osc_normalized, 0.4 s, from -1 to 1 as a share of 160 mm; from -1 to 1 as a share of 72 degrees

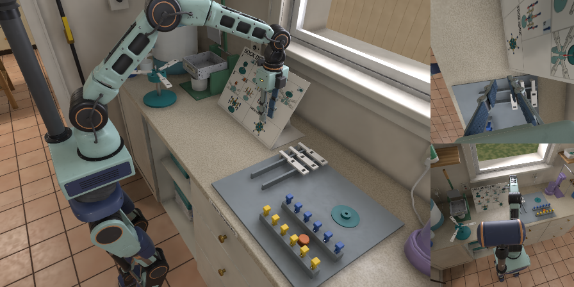R 596 -162 184, 0 1 -100, 99 11 0, 30. Base. Camera -38 -853 793, 40 67 -63, 86 -52 0

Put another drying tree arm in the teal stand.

[0.149, -0.394, -0.191, 0.001, 0.002, -0.075, 0.56, 0.000, 0.000, 0.000]
